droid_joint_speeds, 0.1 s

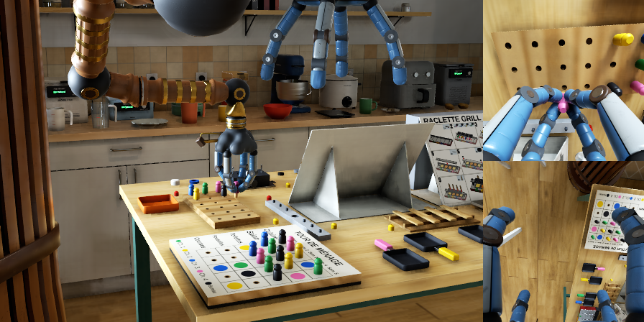R joints 11 68 -68 104 72 -115 -6, 581 92 477, 0 0 -100, 0 100 0, 195, tips 0 -110 179, 109 0 179, 0 109 179, -109 0 179. L joints -39 -43 77 99 41 -87 -42, 196 723 81, 0 0 -100, -99 11 0, 12, tips 0 15 177, 16 0 178, 0 -17 178, -16 0 178. Torso joints 650. Camera 748 -871 551, -31 92 -23, 95 32 0

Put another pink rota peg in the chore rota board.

[0.00, 0.00, 0.00, 0.00, 0.00, 0.00, -0.01, 0.00, 0.000, 0.000, 0.000, 0.000, 0.000, 0.000, 0.000, 0.000, 0.000, 0.000, 0.000, 0.000, 0.28, 0.07, -0.31, 0.58, -0.14, -0.25, 0.33, 1.00, 0.000, 0.021, 0.010, 0.011, 0.000, 0.011, 0.000, -0.021, 0.010, -0.011, 0.001, 0.010, -0.001]
